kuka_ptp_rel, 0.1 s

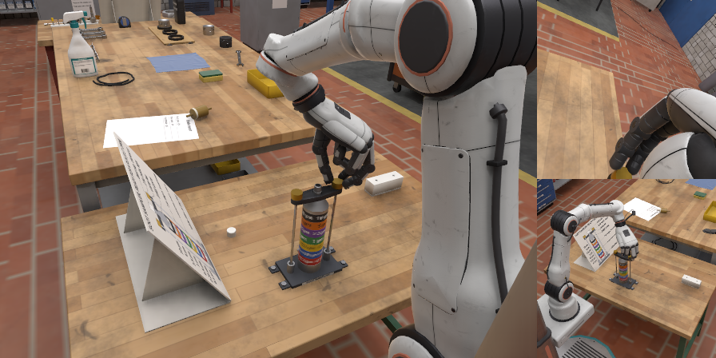R joints -2 13 102 -64 102 93, 534 -114 255, 1 0 -100, -42 -91 -1, 13, tips 21 48 176, 34 79 177, 9 87 178, -14 61 79, -31 60 72. Torso joints 505. Base. Camera -100 295 725, 78 -30 -55, -34 -94 3

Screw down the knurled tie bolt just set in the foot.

PTP_REL {A1 0.39, A2 1.13, A3 -1.51, A4 0.04, A5 2.52, A6 1.92}
GRIP(0.2)
